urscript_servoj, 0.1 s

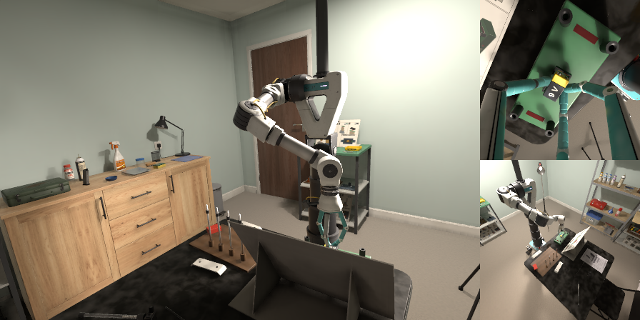R joints 79 -6 -126 98 68 -59 -74, 376 180 783, 3 2 -100, -99 -14 -4, 17, tips 0 -23 199, 4 10 196, -5 10 196. Torso joints 471. Camera 1170 476 1307, -74 -64 -22, -64 76 -8
servoj([1.3713, -0.0967, -2.1921, 1.7125, 1.1927, -1.0217, -1.2849])
rq_move(230)
set_thumb([0.000, -0.023, 0.199])
set_index([0.004, 0.010, 0.196])
set_middle([-0.005, 0.010, 0.196])
set_torso([0.471])

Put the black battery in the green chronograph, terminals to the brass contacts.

servoj([1.3584, -0.1016, -2.1993, 1.6959, 1.1852, -1.0155, -1.2883])
rq_move(234)
set_thumb([0.000, 0.007, 0.189])
set_index([-0.014, -0.010, 0.185])
set_middle([0.014, -0.008, 0.185])
